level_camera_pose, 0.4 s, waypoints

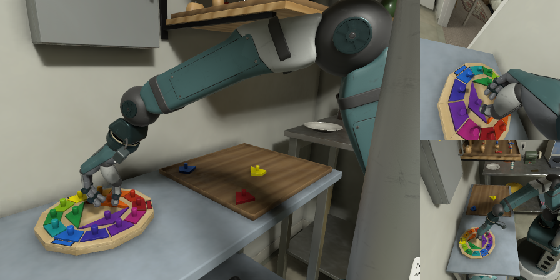R -225 298 543, 8 99 10, -97 6 22, 22, tips 15 28 124, 24 66 125, 6 65 125. Base. Camera 367, 0 28 96, 100 -1 0
R444574386508599510403506522022t500500500i500500500m500500500 B500500500

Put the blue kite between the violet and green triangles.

R444570387509599509403506523024t500499500i500501500m500501500
